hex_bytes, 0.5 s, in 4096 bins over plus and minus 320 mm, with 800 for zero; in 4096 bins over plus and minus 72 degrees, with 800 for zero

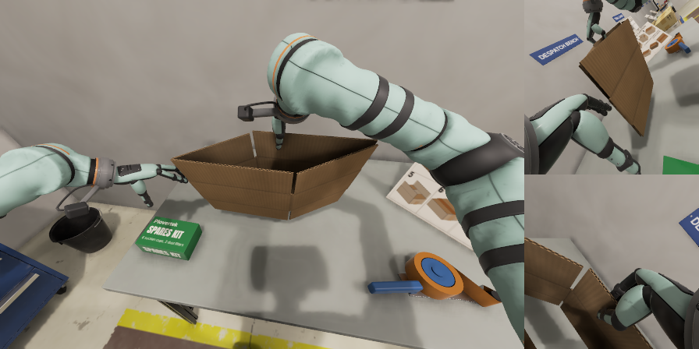R 41 214 364, 0 99 13, 0 -13 99, 0, tips 13 23 103, 17 34 102, 4 32 101. L -237 329 305, 26 95 17, -76 31 -57, 81, tips 12 11 103, 18 -89 104, 4 -90 105. Base. Head 0 33. Camera 563, 1 66 75, 100 -1 0

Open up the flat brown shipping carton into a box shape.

7C97DE7EE7F780C802FFF80080080080380A80D8008008008377E57EF7FC7F280500080080080080080080080080080071C53A93E800800
